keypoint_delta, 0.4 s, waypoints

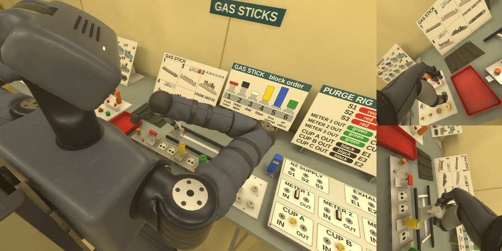R -11 485 552, 42 90 11, -24 -1 97, 26, tips 15 26 124, 24 66 125, 7 66 125, -10 43 56, -22 42 51. L -349 486 740, 0 100 0, -49 0 -87, 43, tips 15 -18 125, 23 -76 126, 6 -75 125, -10 -40 66, -21 -39 59. Base. Camera 1520, 5 66 75, 100 -8 0

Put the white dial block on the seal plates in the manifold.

R483570498495501513502501485t503527491i498486496m499488495r500500500l501499501 L501500499t499499500i500500500l500500500 B500500500
